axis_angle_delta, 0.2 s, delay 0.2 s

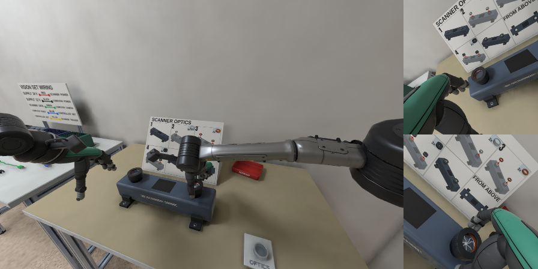R 515 73 123, -1 0 -100, 100 -7 -1, 71, tips 15 4 124, 23 90 126, 6 90 125, -10 40 63, -21 39 59. L 442 354 194, 0 0 -100, -100 0 0, 96, tips 15 12 123, 21 -106 124, 4 -106 125, -13 -107 122, -28 -104 102. Base. Camera 158 10 476, 91 10 -40, 10 -100 -1

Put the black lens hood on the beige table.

right position: 0.0 0.0 0.0; rotation: -0.01 0.00 -1.00 42.6; gripper: 7.1; thumb: 0.0 0.0 0.0; index: 0.0 0.0 0.0; middle: 0.0 0.1 0.0; ring: 0.0 0.0 0.3; little: 0.0 0.0 0.0
left position: 0.0 0.0 0.0
base: 0.0 0.0 0.0
